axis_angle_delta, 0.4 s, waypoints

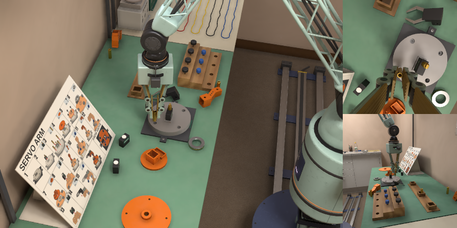R 697 15 87, 0 0 -100, -97 -25 0, 13. Base. Camera 419 1253 1339, 12 -70 -71, -98 -21 4

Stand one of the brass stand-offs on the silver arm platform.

position: -0.1 0.2 -0.8; rotation: 0.51 -0.45 0.73 0.7; gripper: 0.0
